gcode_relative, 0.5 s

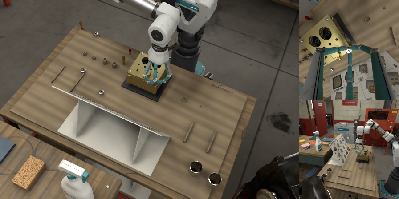R 514 62 126, 0 0 -100, 84 54 0, 19, tips 0 -18 199, 14 4 199, -11 10 198. Base. Camera 1302 418 1250, -51 -24 -83, -51 86 7

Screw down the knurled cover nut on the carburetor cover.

G91 G1 X-0.2 Y-0.6 Z-0.1 A-0.3 B-0.1 C-8.6 S2.4
M100 (thumb) 0.0 3.7 -1.8
M100 (index) -4.5 -2.1 -1.9
M100 (middle) 5.1 -3.3 -3.2
